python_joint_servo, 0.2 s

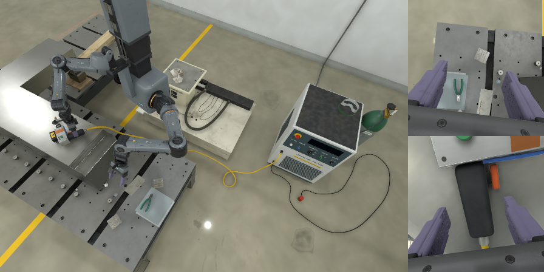R joints 102 54 -121 108 -65 -7 -20, 473 -324 498, 13 -4 -99, -31 -95 0, 75. L joints 112 60 -106 121 -74 -20 -24, 530 301 670, 55 6 -84, 12 -99 0, 76. Torso joints 549. Base. Camera 612 935 1944, -44 -29 -85, -63 78 6
right.servo_j([1.776, 0.943, -2.114, 1.884, -1.132, -0.125, -0.353])
right.gripper.move(0.075)
left.servo_j([1.949, 1.049, -1.844, 2.116, -1.287, -0.345, -0.427])
left.gripper.move(0.076)
torso.move(0.549)
base.move(0.000, 0.000, 0.000)

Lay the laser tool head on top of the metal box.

right.servo_j([1.876, 0.973, -2.111, 1.953, -1.177, -0.145, -0.319])
